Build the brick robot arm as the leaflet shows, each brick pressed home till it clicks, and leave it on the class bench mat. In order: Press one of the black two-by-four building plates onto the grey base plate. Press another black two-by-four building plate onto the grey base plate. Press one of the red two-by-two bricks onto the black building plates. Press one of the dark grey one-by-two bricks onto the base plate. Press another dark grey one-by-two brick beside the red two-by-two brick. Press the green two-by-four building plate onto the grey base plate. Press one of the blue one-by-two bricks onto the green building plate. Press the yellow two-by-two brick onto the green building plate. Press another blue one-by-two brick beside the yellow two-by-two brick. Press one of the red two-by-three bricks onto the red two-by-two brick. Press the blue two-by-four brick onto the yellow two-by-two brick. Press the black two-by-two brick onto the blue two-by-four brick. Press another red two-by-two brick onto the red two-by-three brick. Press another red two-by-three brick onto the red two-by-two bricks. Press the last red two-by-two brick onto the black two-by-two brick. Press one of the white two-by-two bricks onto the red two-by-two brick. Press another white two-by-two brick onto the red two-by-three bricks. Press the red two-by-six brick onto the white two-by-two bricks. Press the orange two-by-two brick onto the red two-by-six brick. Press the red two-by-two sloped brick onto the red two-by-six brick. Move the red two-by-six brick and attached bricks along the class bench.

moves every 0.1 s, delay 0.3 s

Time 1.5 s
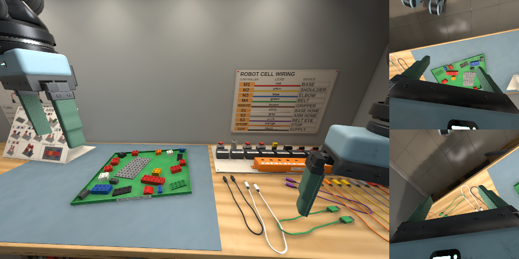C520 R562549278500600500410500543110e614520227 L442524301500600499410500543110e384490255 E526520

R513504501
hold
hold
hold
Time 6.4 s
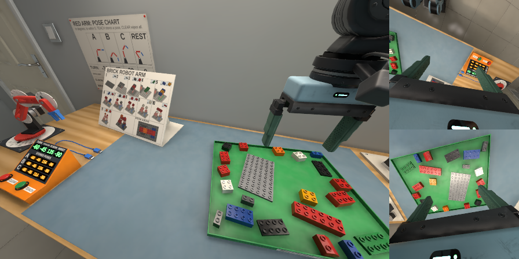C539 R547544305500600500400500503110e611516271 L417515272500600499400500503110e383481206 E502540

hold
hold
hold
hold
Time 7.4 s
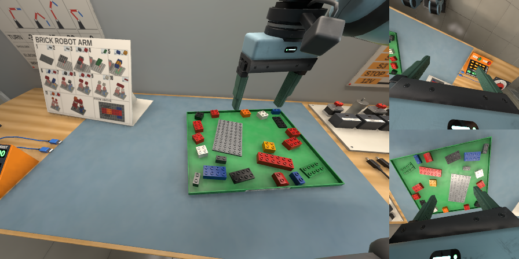C545 R537546307500600500401500488074e607515285 L412513262500600500400500491110e386479193 E495545

R499546471500493500500e510519499
R499545478500495500500e508518500
R499545488499497500500e505519501
R499544495
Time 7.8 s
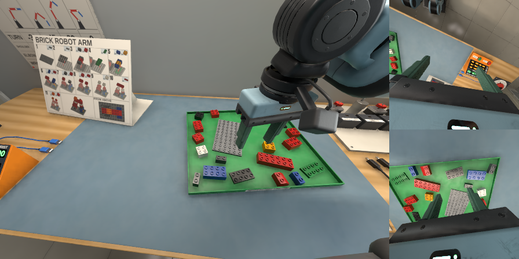C545 R537565294500600501403500477061e612524285 L412513262500600500400500491110e386479193 E495545

R500533499
R500521500
R500511500
R500505500
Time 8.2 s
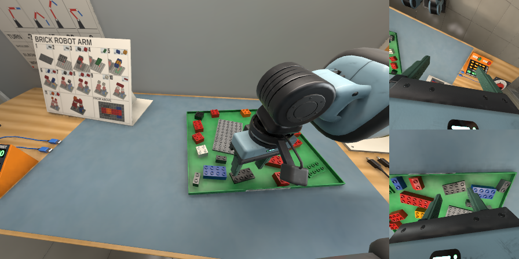C545 R537582290500600500403500474061e613532285 L412513262500600499400500491110e386479193 E495545

hold
hold
R500500500
hold
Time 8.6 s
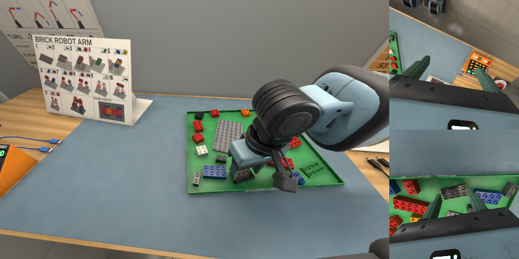C545 R537586290500600500403500474061e613534285 L412513262500600500400500491110e386479193 E495545

hold
R500504501
R499507501
R499505500
hold
R500501500
R500501500500500500460
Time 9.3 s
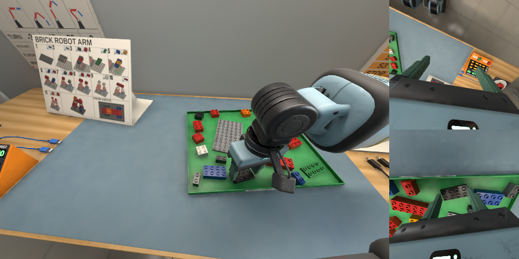C545 R536587290500600500403500474061e613535286 L412513262500600499400500491110e386479193 E495545

R500501500500500500460
R500500500500500500460
R500500500500500500490
R500499500500500500490
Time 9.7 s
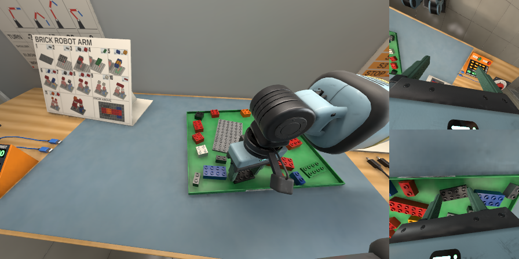C545 R536588290500600500403500474057e613535286 L412513262500600500400500491110e386479193 E495545

R500493500500500500490
R500486500
R499481503500497500500
R498481508500492500500
R497488519500482500500
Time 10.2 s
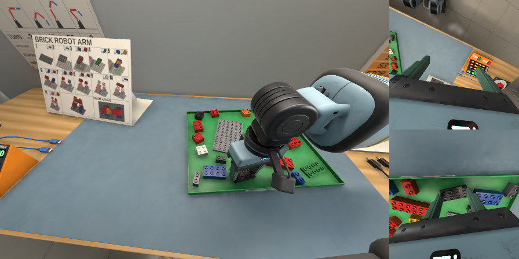C545 R536585290500600500403500474057e613533286 L412513262500600499400500491110e386479193 E495545

R494496530500473500500e493499505
R493500536500466500500
R492500539501464500500
R492500539501463500500
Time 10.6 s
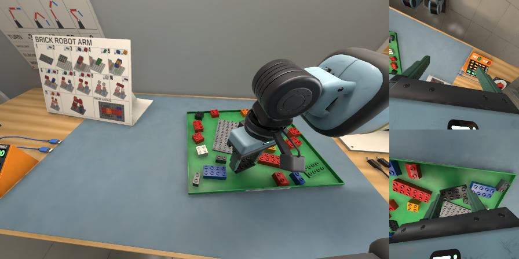C545 R535580298500600499413500451057e611532287 L412513262500600500400500491110e386479193 E495545

R492500538501464500500
R493501532501469500500e486500507
R494503525501476500500
R495506515501486500500
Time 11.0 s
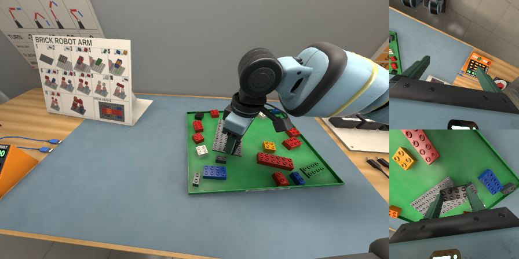C545 R531580315500600499451499413057e604534291 L412513262500600500400500491110e386479193 E495545

R495509505
R496507501500499500500
R498504500
R500503500
